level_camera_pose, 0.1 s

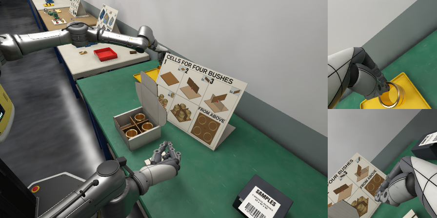R 16 479 397, 12 18 98, 99 0 -12, 0, tips 17 42 135, 19 54 135, 7 47 80, -11 43 71. L 0 523 1071, 1 100 1, -86 1 -51, 0, tips 17 -43 134, 18 -57 135, 7 -49 68, -11 -47 60. Base. Camera 624, 0 63 78, 100 0 0
R504620349512518598599500488000t500500500i500500500m500500500r500500500 L500631518501600501414501449000t500500500i500500500m500500500r500500500 B500500500

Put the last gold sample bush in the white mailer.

Rt501504499i500501500 L493627506500600500410500456000t504470486i506527486m500501500r500501500
